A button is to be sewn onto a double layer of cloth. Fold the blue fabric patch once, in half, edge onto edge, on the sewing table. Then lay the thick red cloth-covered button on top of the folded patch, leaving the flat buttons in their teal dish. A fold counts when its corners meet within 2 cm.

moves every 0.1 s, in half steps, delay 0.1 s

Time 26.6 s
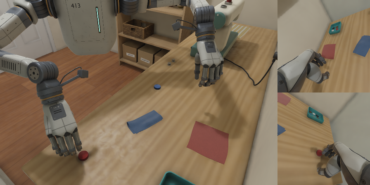C539 R456615332500600500550500414048t515516624i521578625m504579625r488579622l473581609e380563380 L562593384500600500482500598028t516475624i521432625m504432625r488431621l472429610e559539475

R519500485
R509500492
hold
hold
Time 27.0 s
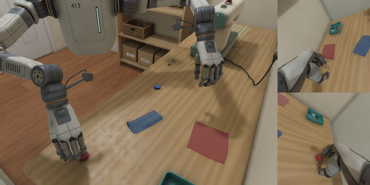C539 R459615328500600500550500414048t515516624i521578625m504579625r488579622l473581609e385563379 L561593384500600500482500598028t516475624i521432625m504432625r488431621l472429610e559539475

hold
R506500494
R514500488
R515498487
R510498490
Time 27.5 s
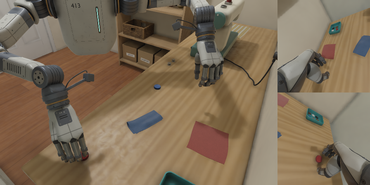C539 R461615327500600500550500414048t515516624i521578625m504579625r488579622l473581609e387563378 L561593384500600500482500598028t516475624i521432625m504432625r488431621l472429610e559539475

hold
R501500497
hold
hold
